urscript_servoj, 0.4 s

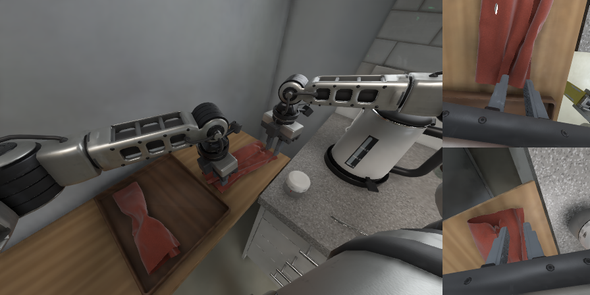R joints 91 69 -104 105 -90 76 -68, 411 -338 47, -1 5 -100, -97 -23 0, 24. L joints 78 -4 -90 84 -104 83 14, 373 -131 45, 3 -11 -99, -97 -26 0, 26. Torso joints 478. Base. Head -22 45. Camera 115 -30 444, 66 -27 -71, -37 -93 0
servoj([1.5917, 1.2109, -1.8158, 1.8242, -1.5766, 1.3329, -1.1927]) # right
rq_move(200) # right
servoj([1.3528, -0.0742, -1.5690, 1.4688, -1.8207, 1.4504, 0.2375]) # left
rq_move(196) # left
set_torso([0.478])
set_base([0.000, 0.000, 0.0000])
set_head([-0.3844, 0.7847])

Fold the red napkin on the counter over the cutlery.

servoj([1.5595, 1.2063, -1.8250, 1.8316, -1.5968, 1.2920, -1.1695]) # right
rq_move(204) # right
servoj([1.3262, -0.0754, -1.5893, 1.4581, -1.8415, 1.4218, 0.2413]) # left
rq_move(198) # left
set_head([-0.3832, 0.7847])
